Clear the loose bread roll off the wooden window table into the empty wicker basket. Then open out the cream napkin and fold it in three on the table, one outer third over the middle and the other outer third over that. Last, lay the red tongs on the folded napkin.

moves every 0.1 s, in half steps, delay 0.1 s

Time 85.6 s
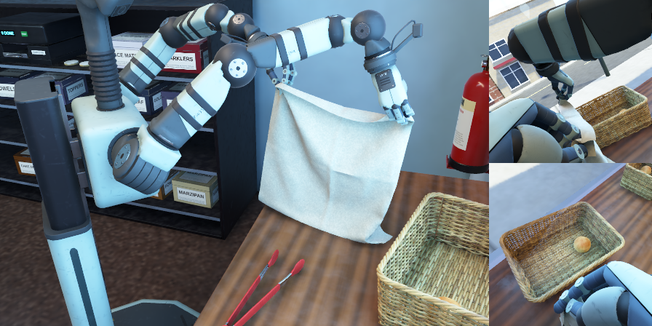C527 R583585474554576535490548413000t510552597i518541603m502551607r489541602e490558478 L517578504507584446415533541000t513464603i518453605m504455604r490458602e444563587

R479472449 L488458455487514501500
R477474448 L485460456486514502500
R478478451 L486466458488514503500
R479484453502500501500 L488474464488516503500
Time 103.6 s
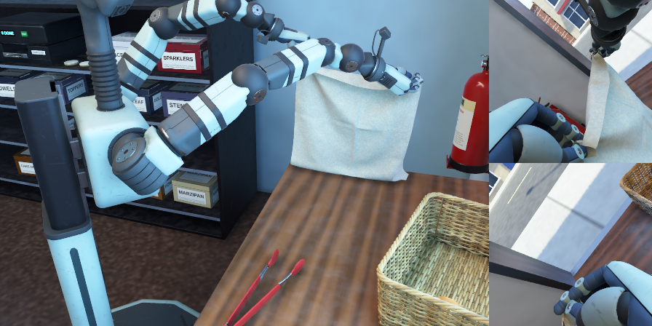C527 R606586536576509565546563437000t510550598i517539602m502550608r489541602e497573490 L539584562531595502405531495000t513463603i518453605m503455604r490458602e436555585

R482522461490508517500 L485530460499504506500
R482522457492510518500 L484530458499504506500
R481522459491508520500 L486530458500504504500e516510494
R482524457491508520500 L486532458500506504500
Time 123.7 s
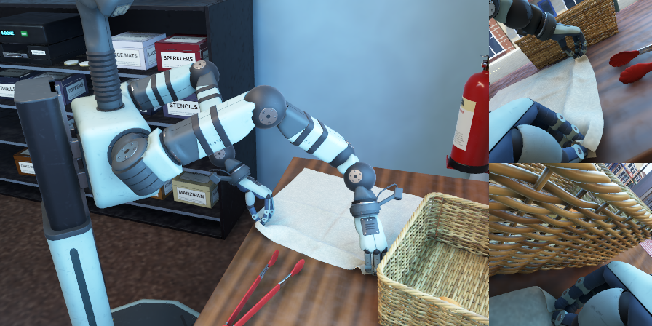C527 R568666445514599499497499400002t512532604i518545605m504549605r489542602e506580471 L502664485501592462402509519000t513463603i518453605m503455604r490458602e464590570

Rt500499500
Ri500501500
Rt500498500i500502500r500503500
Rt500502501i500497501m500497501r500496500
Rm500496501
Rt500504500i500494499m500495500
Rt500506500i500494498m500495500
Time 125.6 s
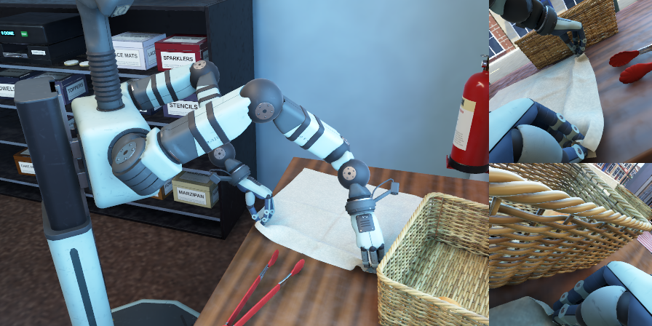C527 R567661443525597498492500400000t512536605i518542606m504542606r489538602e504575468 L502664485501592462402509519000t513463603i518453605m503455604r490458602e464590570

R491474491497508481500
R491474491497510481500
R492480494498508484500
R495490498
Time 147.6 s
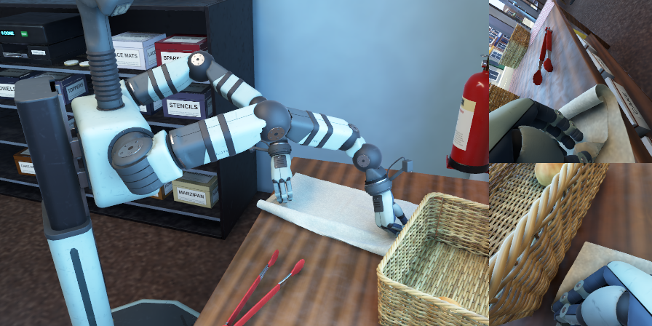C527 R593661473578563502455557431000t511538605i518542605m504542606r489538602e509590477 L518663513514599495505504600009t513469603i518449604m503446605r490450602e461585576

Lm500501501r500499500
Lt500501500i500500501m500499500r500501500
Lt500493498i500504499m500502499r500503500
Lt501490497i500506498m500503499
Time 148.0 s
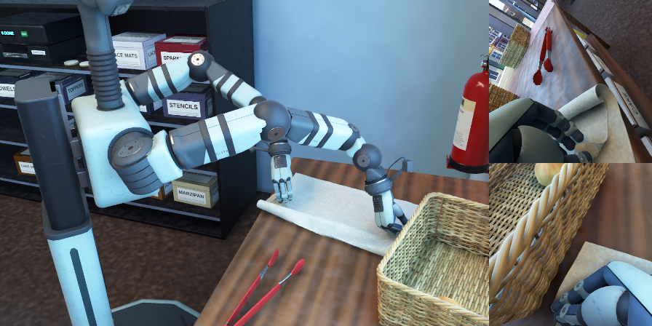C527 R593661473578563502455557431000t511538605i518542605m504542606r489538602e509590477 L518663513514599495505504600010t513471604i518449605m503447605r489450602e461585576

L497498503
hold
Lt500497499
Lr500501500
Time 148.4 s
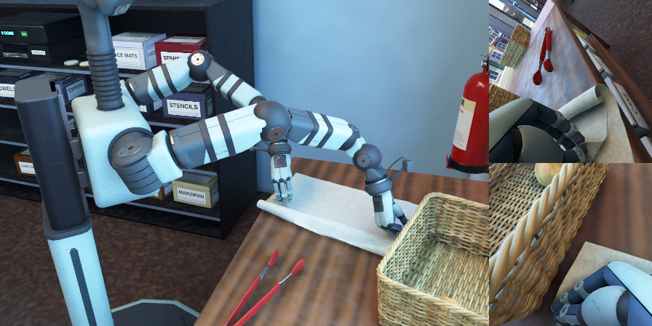C527 R593661473578563502455557431000t511538605i518542605m504542606r489538602e509590477 L518663514514599495505504600001t513464602i518453604m503450604r490452603e461585576

Lt500497499m500501500
hold
Li499502500
Lt500497499
Li500503499r500501500
Lt501496499m500501500
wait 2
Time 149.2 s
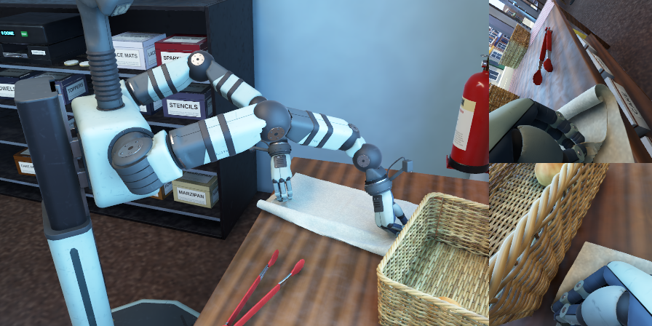C527 R593661473578563502455557431000t511538605i518542605m504542606r489538602e509590477 L518663514514599495505504600000t513463602i518452604m503451604r490454603e461585576

hold
Li499504499
hold
hold
Lt501496499r500501500
hold
Lm500501500
Li500505499
hold
Lt501495498m500501500r500501500
Li500505498
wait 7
R493496501 L495490511491498505500
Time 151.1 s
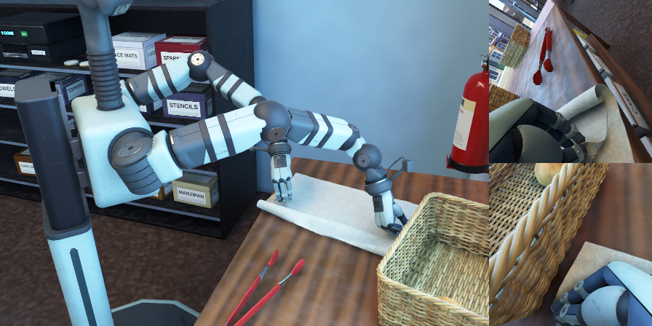C527 R593661473578563502455557431000t511538605i518542605m504542606r489538602e509590477 L518663514514599495505504600000t513463602i518452605m503453604r490456603e461585576

R489494504 L491482520481494507500e495522546
R490492507 L488480526479494508500
R490494507 L488484526478496510500
R491496505 L490492522479496508500
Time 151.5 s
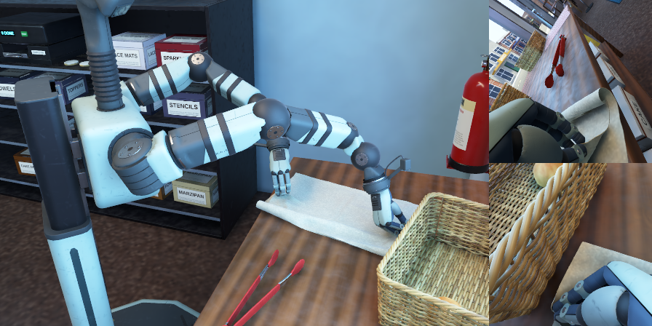C527 R592661474578563502455557431000t511538605i518542605m504542606r489538602e508589477 L517660517509598483501517599000t513463602i518452605m503453604r490456603e460588584

R492498503 L492504523480496506500
R492500503 L493510525480496506500
R493500506 L495512526481498507500
R493500506 L495514526482498505500
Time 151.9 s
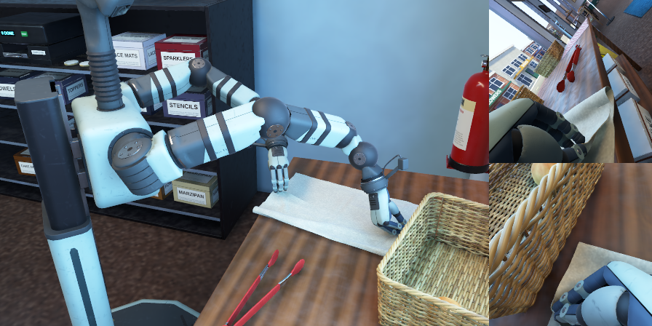C527 R591661475578563502455557431000t511538605i518542605m504542606r489538602e508588477 L515661523504594467497533594000t513463602i518452605m503453604r490456603e457596595

R492502503 L494514524483498503500
L495508515488498501500
R496498500
hold
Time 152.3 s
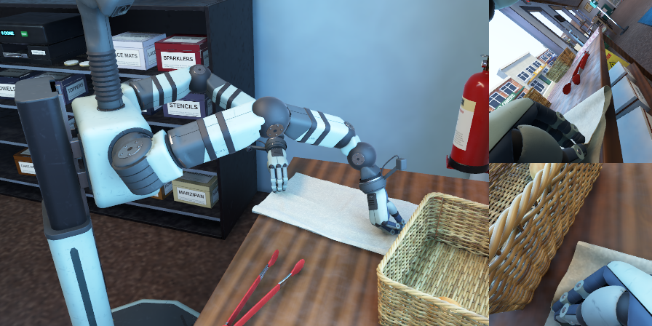C527 R590661475578563502455557431000t511538605i518542605m504542606r489538602e508588477 L515663526503591459495541591000t513463602i518452605m503453604r490456603e456601598

hold
hold
hold
R497498501489492506500t504518493i499490496m500494497 L497500503497500501500t501492497i499507498m500502500
R499496502475486511500t505528486i498484492m501491495 Lt503482491i499513495m500505498
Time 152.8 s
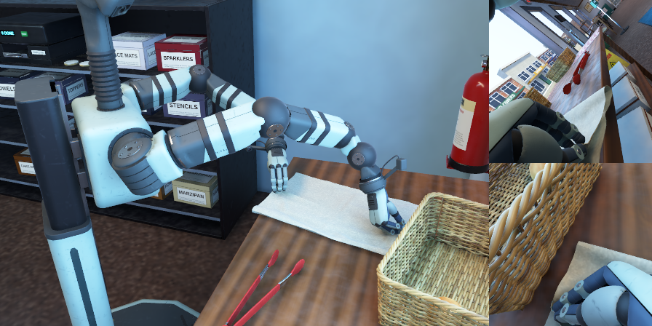C527 R590661475577563502455556430000t511538605i518542605m504542606r489538602e508589478 L515663525503591459495541591000t513463602i518452605m503453604r490456603e456601599

R500496504470484513500t507536480i497479489m501489494 L498500504496500500500t504475485i499518491m500507496
R500496504471484511500t506535480m500489493 L498500504t504477487i499517492m501506497r500501500
R500496504476486509500t504526487i497485493m499491495r500502500 L497500503498500499500t503483491i499514494m501504498
R499496502481488507500t503509496i498492497m500496498 L497498501498500499500t503486493i498512495m501503498
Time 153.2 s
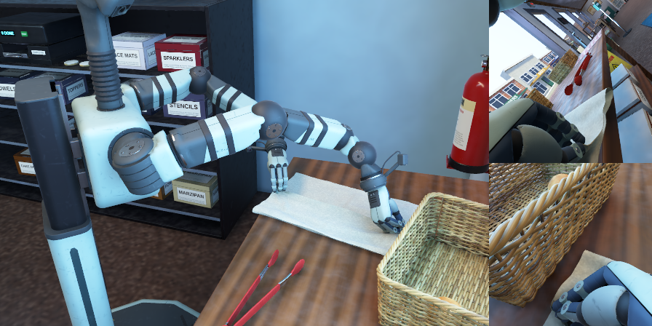C527 R591661476572570497461536415000t511542604i519542605m504541606r489538602e507596488 L515664526502590457495543590000t513460601i520453605m503454604r490456603e456603599

R499496502488492503500t501494500i499502500m499502499r500506500 L498498504t501492497i498508497m500502499r500499500
R499496502492494503500t501496501i498499500m498500500r500502500 Lt501503501i500503499m500499500r500496500
R500498500495496502500t502492501i499505501m499502499r500504500 L498498504t501512503i500496500m500496501r500493499
R498496499495496502500i499503500m499500499r500501500 L498498505i499498500m500498501r500495500
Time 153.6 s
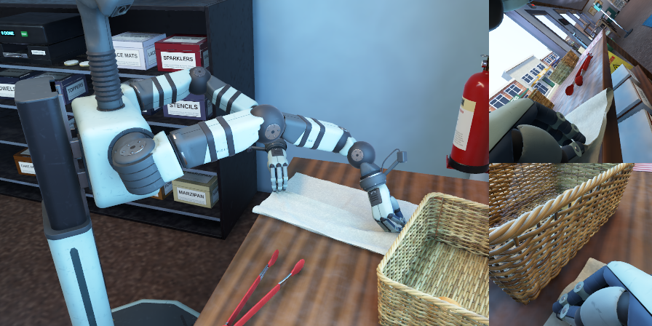C527 R591661476569572495465528411000t510540603i518541605m504543606r489543602e506598490 L515664526502590456495544590000t512460601i518452605m504452605r490455602e456603599

R497496501495496502500t504488501i499507499m499503498r500504500 L498498505t501514503i499494501m500496501r500494500
R497496503495496502500t504489502i500506500m500501500r500502500 Lt500505501i500498500m500498500r500497500
R499496502493496501500t503489501i500508499m500504500r500504500 L498498504t500505500i500496500m500496500r500495500
R499494502493496501500t500497500i500504500m500504500r500504500 L498496505t499500500i500499500m500499500r500499500
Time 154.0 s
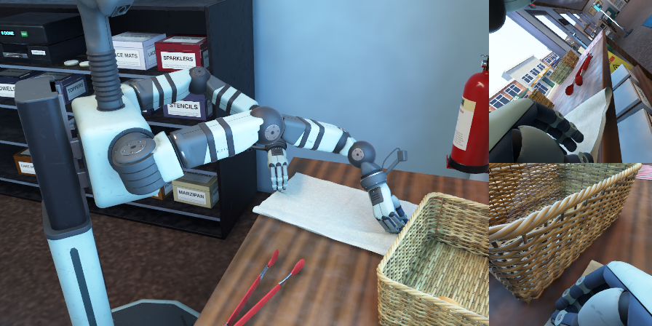C527 R592661477568573494467523408004t514530605i517547605m503546605r489546602e506600492 L515663527502590456495544590013t513474605i517448605m504448605r490448602e455603600

R496488509493486506500t499497500i500505501m500507500r500507500 L500490509504498500500t500503500i500496500m500496500r500496500
R494478519493476510500t499500500i500502501m500505501r500505500 L506482511509496500500t500501500i500499500m500499500r500498500
R493468525492470512500t499496500i501504501m500506501r500506500 L507476514513496501500t500505500i500496500m500496500r500495500
R493468530492468512500t499499500i500501500m500502500r500502500 L507476514515494500500t500501500i500499500m500499500r500499500
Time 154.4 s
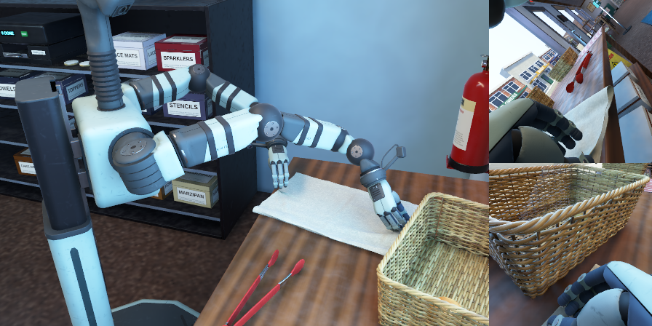C527 R592658480565576498478516404014t513526605i517552605m503552605r489552602e505594493 L516661530503592460493540591019t513476605i517445605m504445605r490444602e455598600

R495470531492466514500t499496500i500504500m500504500r500504500 L509478515515494500500t500504500i500496500m500496500r500497500
R497472527490466513500t500499500i500501500m500501500r500501500 L508480517513494501500t500501500i500499500m500499500r500499500
R498476523490466513500t500496500i500504500m500504500r500504500 L510482518510496502500t500503500i500497500m500497500r500498500
R499482522492468512500t500496500i500504500m500504500r500504500 L509486515508496501500
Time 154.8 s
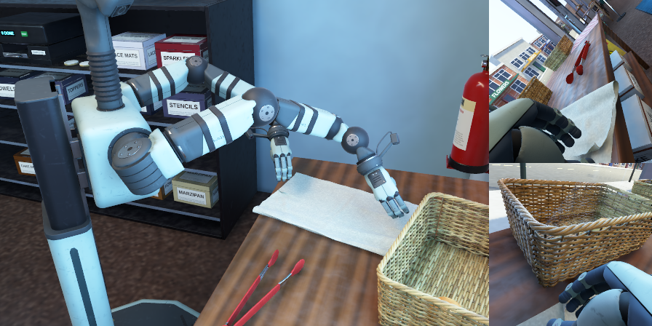C527 R591652487556582508502508400020t513523605i517555605m503556605r489556602e502585493 L519657534504595470489530595025t512479605i517442605m504442605r489441602e454592598

R501486518492466514500t500496500 L509490513508496501500r500499500
R501492512492466514500 L509492513506496501500r500499500
R501494512492468512500 L509494515504496500500
R501494512492468512500 L507496514504498500500
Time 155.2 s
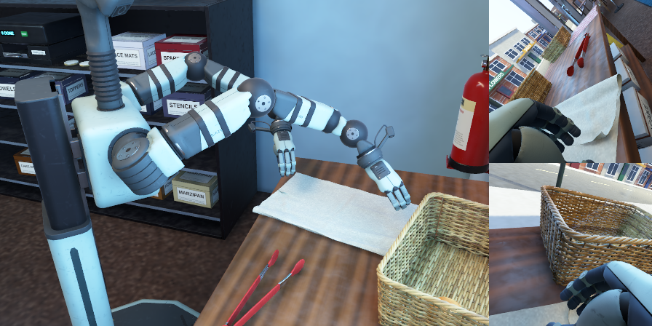C527 R592650490545588516527503404028t512519605i517559605m503559605r489560602e501581491 L521655537503597475486525596028t512481605i517440605m504440605r489440602e454590597

R502494514492468512500 L509496515504498500500
R503496512491468511500 L509496515504496500500
R503494512489468510500 L507496514504496500500
R501494513489466510500 L509496515504496500500
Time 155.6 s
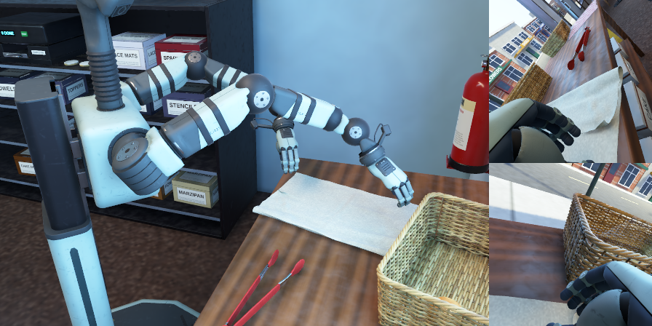C527 R592650493532593519550500413028t512519605i517559605m503560605r489560602e500579490 L523655540504598478483522596028t512481605i517440605m504440605r489440602e455589596

R500494515487466509500 L509496513504496500500
R502494514487468509500 L508496512504498502500
R502494514486468507500 L507496514504498502500
R502496514487468505500 L509496515504496500500
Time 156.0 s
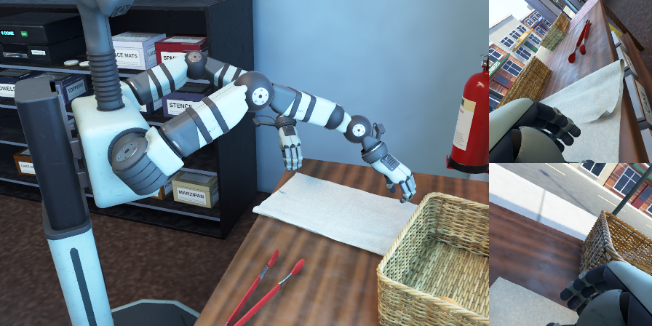C527 R593649496521596516570497428028t512519605i517559605m503560605r489560602e500578490 L526654543503598481481519596028t512481605i517440605m504440605r489440602e455589595

R502494516487468505500 L509494515504496500500
R502494516487470505500 L507496514504498500500
R500494515485470504500 L507496514504498500500
R501496513486470502500 L508496512504496502500
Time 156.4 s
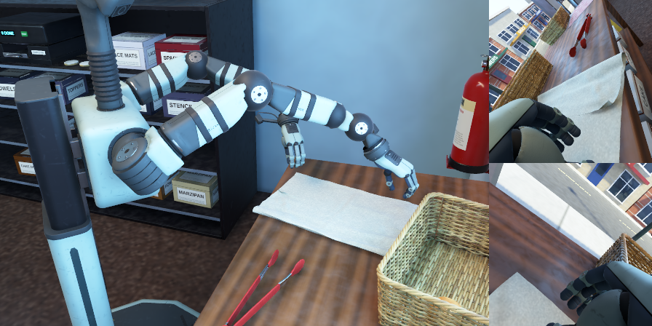C527 R593648500514599510585493448028t512519605i517559605m503560605r489560602e499577491 L528653547504599485479516597028t512481605i517440605m504440605r489440602e456588594

R499496508491482500500 L505496509
R497496501497494501500
hold
R498498499
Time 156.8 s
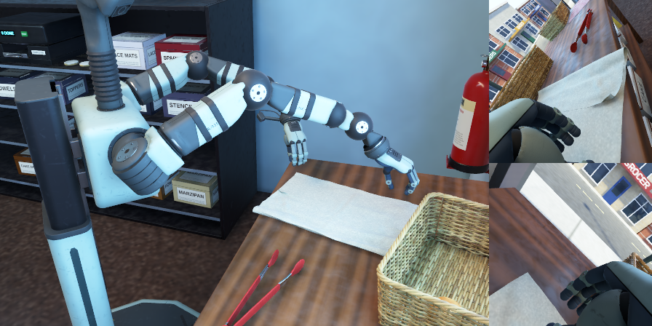C527 R594648501512599506591491458028t512519605i517559605m503560605r489560602e499577491 L529653548503599486477514596028t512481605i517440605m504440605r489440602e456589593

R497500501500498500500
R502502501492488503500 L497502501
R508504501487476505500 L499504502
R510506502484470506500 L501504503503500499500
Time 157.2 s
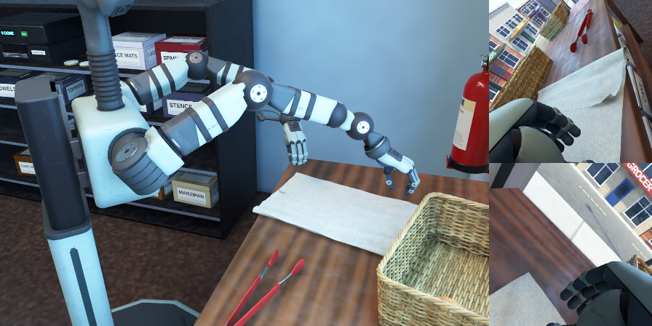C527 R595648501510599503593491465028t512519605i517559605m503560605r489560602e500578491 L529653548503599486477514596028t512481605i517440605m504440605r489440602e456589593

R509506500482470505500 L501504503
R509504500481470503500 L501504503
R508504501481470503500 L501504503
R507506503482470501500 L500504504
